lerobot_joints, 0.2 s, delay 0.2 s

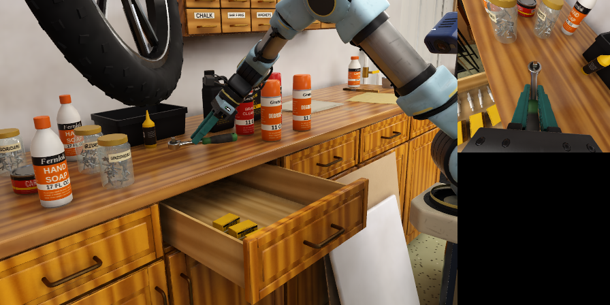R joints 55 35 -43 100 82 51 65, 323 -773 242, 50 -46 -73, -51 -84 18, 15. Torso joints 588. Camera 978 92 516, -64 -71 -29, -73 68 -5
{"j1.pos": 55.0, "j2.pos": 35.2, "j3.pos": -42.9, "j4.pos": 99.6, "j5.pos": 81.9, "j6.pos": 50.8, "j7.pos": 65.1, "grip.pos": 19, "t1.pos": 587.8}

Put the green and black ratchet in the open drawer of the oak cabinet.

{"j1.pos": 40.9, "j2.pos": 20.9, "j3.pos": -48.9, "j4.pos": 120.7, "j5.pos": 86.1, "j6.pos": 29.7, "j7.pos": 68.5, "grip.pos": 0, "t1.pos": 586.7}
